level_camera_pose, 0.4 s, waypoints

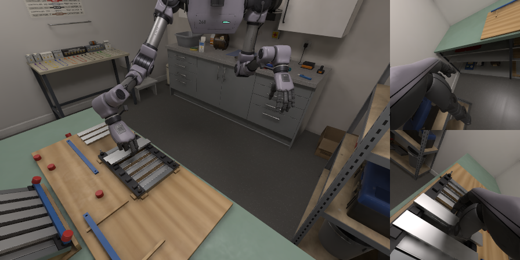R -274 572 618, -1 100 0, 75 0 -66, 26, tips 15 25 124, 22 67 125, 5 67 126, -12 42 58, -28 39 53. L 385 421 788, 0 100 0, -6 0 100, 96, tips 15 12 123, 26 -105 124, 5 -106 125, -16 -106 122, -40 -102 103. Base. Camera 634, 1 60 80, 100 -2 0
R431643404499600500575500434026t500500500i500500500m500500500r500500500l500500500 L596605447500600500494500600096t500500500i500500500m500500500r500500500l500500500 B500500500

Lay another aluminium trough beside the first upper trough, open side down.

R431647404499600499575500434011t501507499i500496499m500497498r500499501l500499501
